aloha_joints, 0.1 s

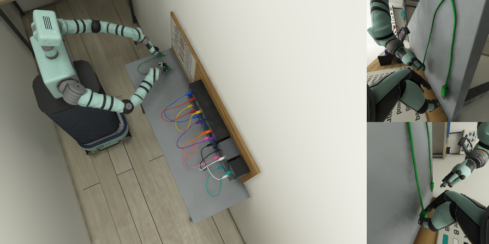R joints 51 33 -45 72 67 -38 -53, 653 -113 880, 70 -9 -71, 14 99 1, 4, tips 13 28 104, 14 50 105, 6 38 52. L joints 55 24 -43 68 71 -44 -60, 647 27 902, 71 -2 -71, 3 100 0, 16, tips 13 -19 104, 13 -60 105, 5 -37 63. Torso joints 283. Base. Camera 289 -1087 2576, 16 31 -94, 91 -42 2
[0.963, 0.415, -0.754, 1.192, 1.244, -0.769, -1.042, 0.20, 0.013, -0.019, 0.104, 0.013, -0.060, 0.105, 0.005, -0.037, 0.063, 0.885, 0.569, -0.781, 1.255, 1.162, -0.663, -0.918, 0.04, 0.013, 0.028, 0.104, 0.014, 0.050, 0.105, 0.006, 0.038, 0.052, 0.283, 0.000, 0.000, 0.000]

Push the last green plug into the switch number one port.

[0.967, 0.396, -0.760, 1.178, 1.226, -0.762, -1.035, 0.19, 0.013, -0.019, 0.104, 0.013, -0.060, 0.105, 0.005, -0.036, 0.062, 0.885, 0.569, -0.781, 1.255, 1.163, -0.662, -0.919, 0.00, 0.015, 0.039, 0.100, 0.015, 0.038, 0.101, 0.006, 0.038, 0.052, 0.283, 0.000, 0.000, 0.000]
